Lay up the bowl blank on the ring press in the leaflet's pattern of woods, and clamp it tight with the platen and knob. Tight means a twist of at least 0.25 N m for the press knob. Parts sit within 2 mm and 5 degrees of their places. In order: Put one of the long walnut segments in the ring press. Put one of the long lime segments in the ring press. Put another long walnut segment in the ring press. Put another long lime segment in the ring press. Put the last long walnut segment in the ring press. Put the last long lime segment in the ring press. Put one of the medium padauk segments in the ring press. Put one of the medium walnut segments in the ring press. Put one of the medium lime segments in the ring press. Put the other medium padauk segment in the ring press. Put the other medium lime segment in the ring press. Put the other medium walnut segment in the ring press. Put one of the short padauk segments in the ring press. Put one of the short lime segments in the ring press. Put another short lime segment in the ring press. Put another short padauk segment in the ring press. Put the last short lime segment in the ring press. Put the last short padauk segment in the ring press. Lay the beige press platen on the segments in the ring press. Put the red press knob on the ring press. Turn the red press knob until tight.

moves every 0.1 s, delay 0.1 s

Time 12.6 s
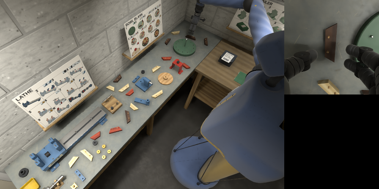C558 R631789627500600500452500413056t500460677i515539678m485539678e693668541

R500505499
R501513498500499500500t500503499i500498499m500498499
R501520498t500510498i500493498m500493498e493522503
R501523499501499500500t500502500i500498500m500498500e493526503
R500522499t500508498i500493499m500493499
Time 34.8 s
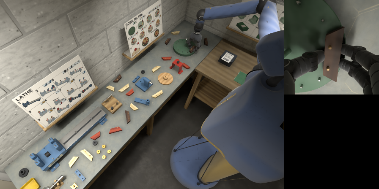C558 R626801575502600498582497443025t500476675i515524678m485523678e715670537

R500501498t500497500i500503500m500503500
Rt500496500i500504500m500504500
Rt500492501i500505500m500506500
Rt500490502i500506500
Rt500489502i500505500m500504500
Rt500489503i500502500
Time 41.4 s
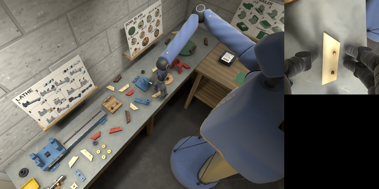C558 R537808448500600500558500418048t500464676i515534678m485534678e600674519

Rt500504500i500496500m500496500
Rt500511500i500488500m500489500
Rt500511500m500489500
Rt500504500i500498500m500498500
Rt500507498i500495499m500494499
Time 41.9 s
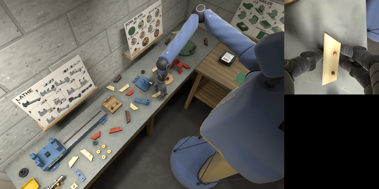C558 R537808448500600500558500418029t500473676i515525678m485525678e601674519

Rt500518493i500486495m500486495
Rt500528488i500477492m500477492
Rt500527488i500477492m500478492
Rt500527488i500477492m500478492
hold
hold
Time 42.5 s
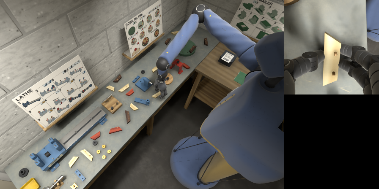C558 R537808448500600500558500418023t500477675i515523678m485523677e601674519

R500494498
R501487498
R502480499
R504475499e508482503
R508470502500502500500e513478505
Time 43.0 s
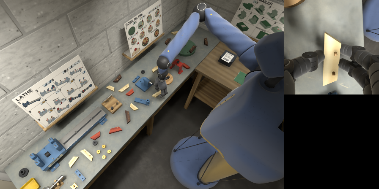C558 R538802448500600500558500418023t500477675i515523678m485523677e603668520

R514466507500504500500e522478509
R522465515500509500500e533479514
R529465521500513499500e541479518
R532467526500515499500e547482519
R535472529500516499500e553485520
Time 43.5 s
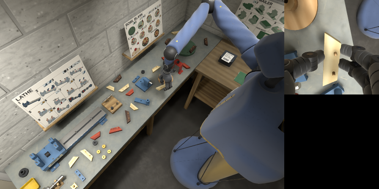C558 R549784456499600501544501410023t500477675i515523678m485523677e622655528

R536480532500517499500e555491519
R535484535500517499500e557494517
R536487536500515499500e559497516
R536488537500514499500e557488510
R536489538500515499500e557481505
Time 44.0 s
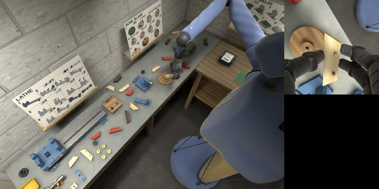C558 R569774475499600500515500401023t500477675i515523678m485523677e653650536

R535490538501515500500e557490504
R535491538501514500500e559501505
R535494539500514499500e557506504
R534496540500514499500e556509502
R534497541501514499500e554510499
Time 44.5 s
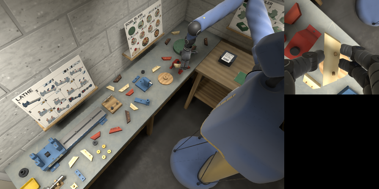C558 R589770498499600500487500401023t500477675i515523678m485523677e685649538

R532498540501514499500e551512498
R531499541501514500500e548513496
R531499543501514500500e545512495
R529500543501514499500e540513495
R527500544501514499500e534513494
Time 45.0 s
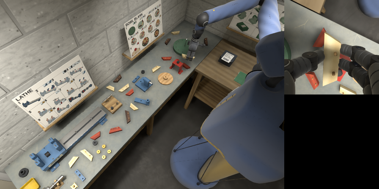C558 R607770522499600500461499408023t500477675i515523678m485523677e711655535

R525501545501514499500e530512494
R524500546501514500500e526511494
R523501547501515500500e521510495
R522501547501515499500e516509497
R520502547501515499500e511508498
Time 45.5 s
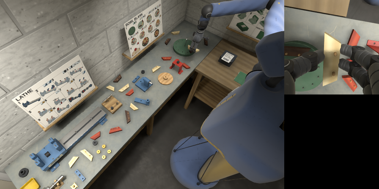C558 R619772545499600499440499420023t500477675i515523678m485523677e723660533

R517503548501515500500e506507499
R516504550502516500500e501506500
R513507549502516499500
R510511549501515499500
R506516547501514500500
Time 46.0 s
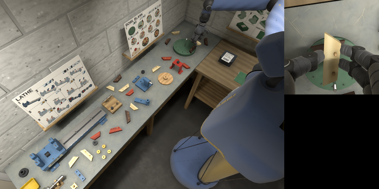C558 R629775572500600499419499441023t500477675i515523678m485523677e725663532

R505520543502513500500
R503522531502510500500
R501523520502506500500
R499522509502503500500
R497520501
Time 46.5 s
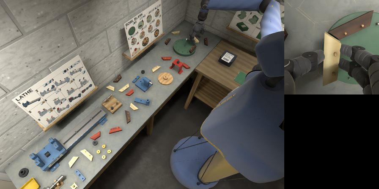C558 R632788593500600499408500460023t500477675i515523678m485523677e717669536

R497516497
R497511497
hold
R500500498
hold
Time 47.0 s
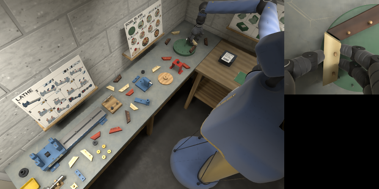C558 R631795593500600500408500460023t500477675i515523678m485523677e716671537

hold
hold
hold
R499497499
hold
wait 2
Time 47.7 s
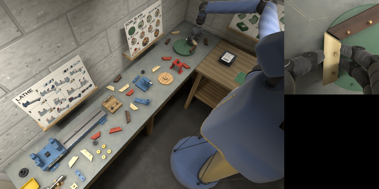C558 R630795593500600500408500460023t500477675i515523678m485523677e716671537

R500500499499500500500
R499501499
R499502499
R499503498
R499504498
R499503498
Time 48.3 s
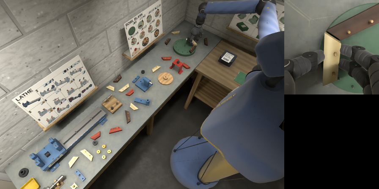C558 R630797594500600499408500460023t500477675i515523678m485523677e715672537

R500502498
R500502498
R500502499t500526489i500477491
R500502499
R500502499
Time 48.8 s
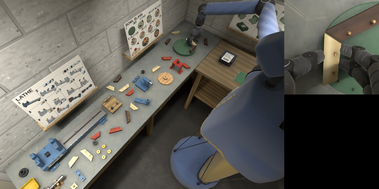C558 R630799593500600499408500460023t500477675i515523678m485522677e714673537

R500504499
R500502499
R500500499
hold
hold
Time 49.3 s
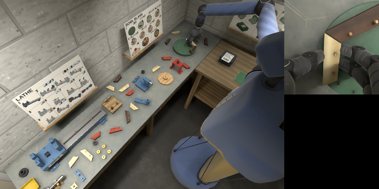C558 R630801593500600499408499460023t500477675i515522677m485522677e714673538

Rt500514495i500488496m500489496
R500499499t500499500i500499500m500499500
R501498499t500499500i500501500m500501500
Rt500498500i500503500m500503500
Rt500497500i500503500m500503500
R500499498t500494500i500506500m500506500
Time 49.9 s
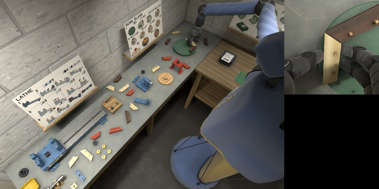C558 R630801593500600499408499460029t500474676i515525678m485525677e714673537

Ri500507500m500506500
R500497498t500496501i500507501m500507501
R500493499i500506501m500506501
R499488499i500502501m500502501
R500480498i500499500m500499500e498493500
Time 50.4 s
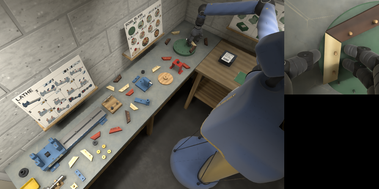C558 R630799594500600499408499460043t500467677i515533678m485533678e715673537

R503476499500501500500e501491499
R512477504500505500500
R522482509500510500500
R532486514500514500500i500499500
R538490516500516499500t500499500
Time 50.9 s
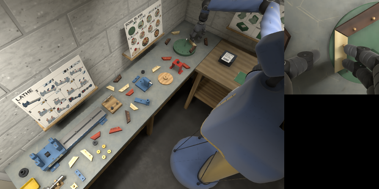C558 R639789598499600500404499473042t500467677i515532678m485532678e722670535

R542494517500517499500
R541498517500517499500t500497500i500503500m500502500e516505494
R539502516501516500500e513504495
R535504514501514499500t500496500i500504500m500504500
R529505511501511499500
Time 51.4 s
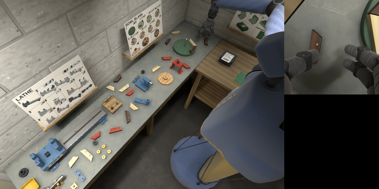C558 R659789607499600500400499501047t500465677i515534678m485534678e731672531

R523506508500509499500i500503500m500503500
R516504505500507500500t500499500
R509501503501504500500i500501500
R505500500
hold
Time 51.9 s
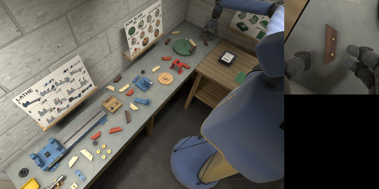C558 R668792611500600500401500514052t500462677i515537678m485537678e736675530

hold
hold
R500502498
R500507498t500501500i500499500m500499500
R499514499
R499518499
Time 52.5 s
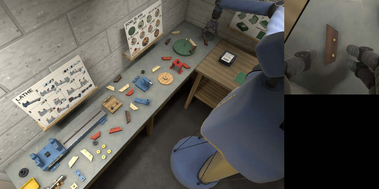C558 R669794611500600500401500513052t500462677i515537678m485537678e735676530

R499518499500499500500t500504499i500497499m500497499
R500516498t500501500i500499500m500499500
R500514498i500499500e492503504
R501513499t500500501
R500510499m500499500
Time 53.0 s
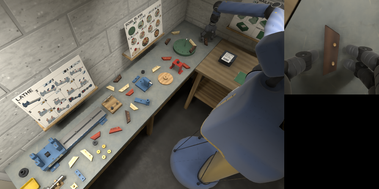C558 R668805611500600500401500513049t500464677i515535678m485535678e732678532

R501508498m500499500
R500502498
Rt500499499
hold
Rt500505500i500496500m500496500
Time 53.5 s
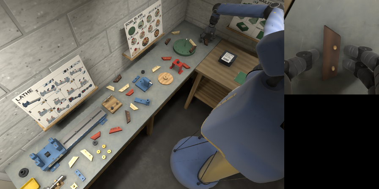C558 R668808611500600500401500513048t500464677i515535678m485535678e732679532

Rt500512500i500488500m500488500
Rt500512500i500488500m500488500
Rt500501500i500499500m500499500
Rt500512496i500491497m500491497
Rt500523491i500483494m500483494
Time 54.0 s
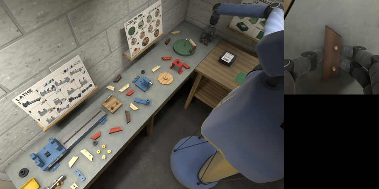C558 R668808611500600500401500513029t500474677i515526678m485525678e732679532

Rt500530486i500476491m500476491
R500498499t500528487
hold
hold
R500493498
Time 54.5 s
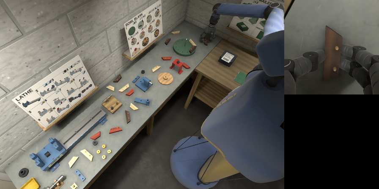C558 R668808611500600500401500513023t500478675i515524677m485524677e732679532

R500486498
R500479498
R499473499
R494472500500495500500
R488475502500490500500
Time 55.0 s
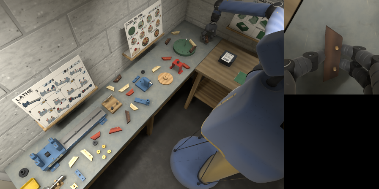C558 R668798611500600500400500510023t500478675i515524677m485524677e734677531

R482480504500486499500e480490507
R480484504500483499500e476490509
R478486505500482500500e475492509
R479489504500482500500
R479492504500481500500
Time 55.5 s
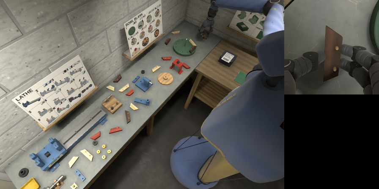C558 R657790614500600500402500478023t500478675i515524677m485524677e724671534

R478491504501481500500
R478493503501482500500
R478494502500482500500
R478496501500481500500
R478496500501481500500e476495506
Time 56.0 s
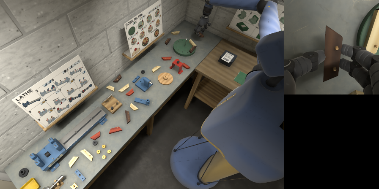C558 R645788617500600500416500445023t500478675i515524677m485524677e713669537

R479497498501481500500e478495505
R478497497501481501500e478497505
R477498496500482501500e479502505
R478498496500482500500e481509505
R477499494501481500500
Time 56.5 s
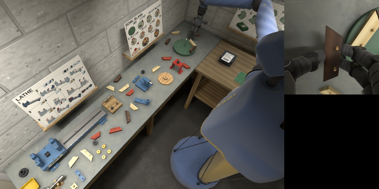C558 R632787616499600500441500419023t500478675i515524677m485524677e704667539

R477499493501481500500
R476497493501482500500
R475497492500482500500
R476498492500482501500
R478498493500483501500
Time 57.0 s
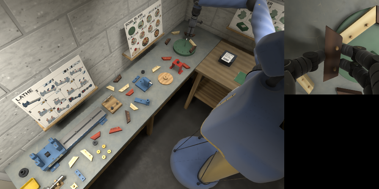C558 R619788613499600501473500404023t500478675i515524677m485524677e696666540

R481498492500486500500
R484499492501490500500
R490507493501494500500
R497515495e494519503
R500516497e496521503
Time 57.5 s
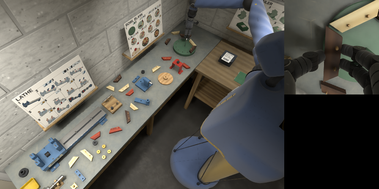C558 R612791610499600501489501401023t500478675i515524677m485524677e691668541

R501512498
R500504498
hold
hold
hold
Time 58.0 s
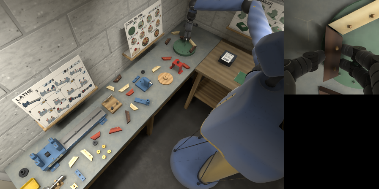C558 R612795610499600501489501401023t500478675i515524677m485524677e691670541

R499501498
R499503497500499499500
R500504497
R500503497
R501502498
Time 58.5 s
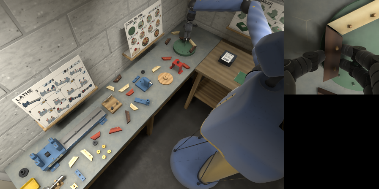C558 R612797609500600501490501400023t500478675i515524677m485524677e690671542

R500502498
R500502498
R500502498
R500502498
R500502498
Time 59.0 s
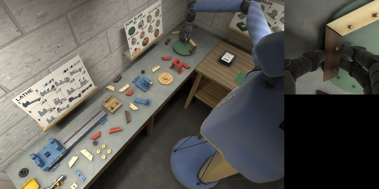C558 R612799609500600501490501401023t500478675i515524677m485524677e690672542

R500501499
R500500499
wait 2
R500498498t500520492i500482494m500482494
Rt500507497i500494498m500494498
Rt500499500i500501500m500501500
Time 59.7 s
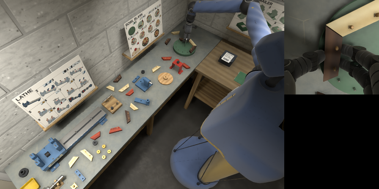C558 R612801609500600501490501401024t500477675i515524677m485524677e690673542

Rt500498500i500502500m500502500
Rt500498500i500503500m500503500
Rt500497500i500504500m500504500
Rt500493500i500506500m500505500
Rt500494501i500506501
